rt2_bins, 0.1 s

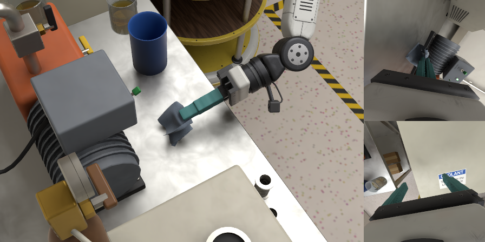R 504 96 260, 0 0 -100, 0 -100 0, 110. L 494 761 55, 96 -6 -27, 28 23 93, 2. Camera 772 1207 890, -27 -45 -85, -87 49 1

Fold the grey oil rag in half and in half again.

0 128 128 128 128 128 128 0 123 129 128 128 128 128 255
